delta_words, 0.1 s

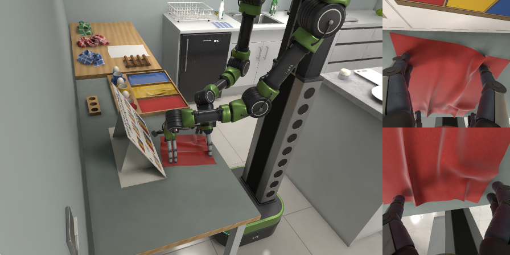R 134 871 1047, 0 100 2, -28 -2 96, 126, tips 0 -88 137, 12 88 138, -12 84 139. L -36 869 981, 1 100 0, -29 0 96, 126, tips 0 75 145, 12 -75 146, -12 -74 147. Base. Camera 1685, 5 60 80, 100 -8 0

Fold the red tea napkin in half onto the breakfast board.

R right 1 up 14 near 5 tipaway 0t500500501i500497502m500501500 L down 1 tipaway 0t500497501i500501500m500500500 B500500500
